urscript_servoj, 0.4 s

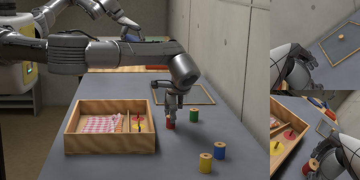R joints 75 67 -74 87 135 -62 -68, 653 -263 43, 0 12 -99, -1 99 12, 35, tips 14 25 134, 26 76 136, 7 76 135, -10 43 71. L joints 96 97 -89 143 67 -65 76, 528 308 183, 0 0 -100, -100 -1 0, 45, tips 14 -20 134, 24 -82 135, 7 -81 135, -11 -81 131. Torso joints 599. Base. Camera 507 -1429 480, 2 96 -28, 100 -2 0
servoj([1.3152, 1.1733, -1.2882, 1.5135, 2.3513, -1.0905, -1.1840]) # right
rq_move(169) # right
set_thumb([0.014, 0.025, 0.134]) # right
set_index([0.026, 0.076, 0.136]) # right
set_middle([0.007, 0.076, 0.135]) # right
set_ring([-0.010, 0.043, 0.071]) # right
servoj([1.6832, 1.6902, -1.5532, 2.5002, 1.1733, -1.1281, 1.3247]) # left
rq_move(144) # left
set_thumb([0.014, -0.020, 0.134]) # left
set_index([0.024, -0.082, 0.135]) # left
set_middle([0.007, -0.081, 0.135]) # left
set_ring([-0.011, -0.081, 0.131]) # left
set_torso([0.599])
set_base([0.000, 0.000, 0.0000])

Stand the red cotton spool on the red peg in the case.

rq_move(204) # right
set_thumb([0.016, 0.031, 0.134]) # right
set_index([0.026, 0.066, 0.136]) # right
set_middle([0.006, 0.068, 0.135]) # right
set_ring([-0.011, 0.043, 0.071]) # right
rq_move(143) # left
set_index([0.025, -0.082, 0.135]) # left
